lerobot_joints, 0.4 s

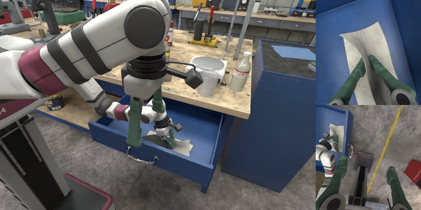R joints 108 2 15 -156 115 -154, 526 37 1124, 0 0 -100, 0 -100 0, 100. L joints 17 14 92 13 -83 5, 509 318 750, 42 0 -91, 0 -100 0, 3. Torso joints 710. Camera 655 -215 1379, -31 74 -59, 91 41 3
{"right_j1.pos": 107.8, "right_j2.pos": 2.3, "right_j3.pos": 14.6, "right_j4.pos": -156.5, "right_j5.pos": 115.4, "right_j6.pos": -154.3, "right_grip.pos": 100, "left_j1.pos": 16.7, "left_j2.pos": 14.3, "left_j3.pos": 92.3, "left_j4.pos": 12.6, "left_j5.pos": -83.4, "left_j6.pos": 5.4, "left_grip.pos": 3, "t1.pos": 710.4}

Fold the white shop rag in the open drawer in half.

{"right_j1.pos": 107.7, "right_j2.pos": 2.3, "right_j3.pos": 14.7, "right_j4.pos": -156.5, "right_j5.pos": 115.4, "right_j6.pos": -154.3, "right_grip.pos": 100, "left_j1.pos": 16.8, "left_j2.pos": 14.2, "left_j3.pos": 92.1, "left_j4.pos": 12.6, "left_j5.pos": -83.3, "left_j6.pos": 5.3, "left_grip.pos": 52, "t1.pos": 710.4}
